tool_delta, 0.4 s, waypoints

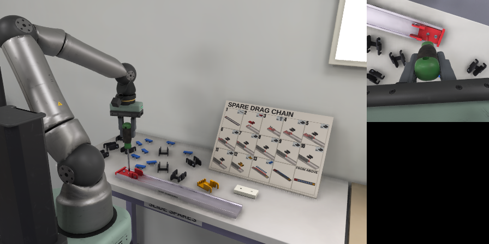R -197 420 1074, 0 100 0, -99 0 14, 32. Base. Camera 603, 1 32 95, 100 -2 0

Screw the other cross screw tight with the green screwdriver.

R501500500499500417491 B500500500
